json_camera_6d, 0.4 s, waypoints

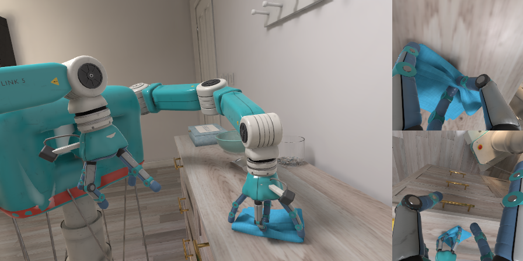R -147 114 492, 23 94 24, 40 -32 86, 64, tips 0 -39 123, 95 0 110, 0 39 123, -90 0 114. L 149 208 569, 9 97 21, -47 23 -85, 0, tips 0 6 120, 76 0 121, 0 -7 120, -75 0 121. Camera 1215, -9 -98 -20
{"right": {"position": [-0.147, 0.114, 0.492], "rotation": [-0.889, 0.099, 0.447, 0.397, -0.319, 0.861], "gripper": 0.064, "thumb": [0.000, -0.039, 0.123], "index": [0.095, 0.000, 0.110], "middle": [0.000, 0.039, 0.123], "ring": [-0.090, 0.000, 0.114]}, "left": {"position": [0.149, 0.208, 0.569], "rotation": [0.876, 0.024, -0.482, -0.474, 0.228, -0.851], "gripper": 0.000, "thumb": [0.000, 0.006, 0.120], "index": [0.076, 0.000, 0.121], "middle": [0.000, -0.007, 0.120], "ring": [-0.075, 0.000, 0.121]}}

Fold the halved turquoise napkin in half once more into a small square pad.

{"right": {"position": [-0.147, 0.114, 0.492], "rotation": [-0.889, 0.099, 0.447, 0.397, -0.319, 0.861], "gripper": 0.065, "thumb": [0.000, -0.039, 0.123], "index": [0.097, 0.000, 0.108], "middle": [0.000, 0.040, 0.123], "ring": [-0.094, 0.000, 0.110]}, "left": {"position": [0.145, 0.210, 0.563], "rotation": [0.876, 0.023, -0.482, -0.474, 0.228, -0.850], "gripper": 0.000, "thumb": [0.000, -0.001, 0.116], "index": [0.075, 0.000, 0.122], "middle": [0.000, 0.007, 0.111], "ring": [-0.075, 0.000, 0.122]}}
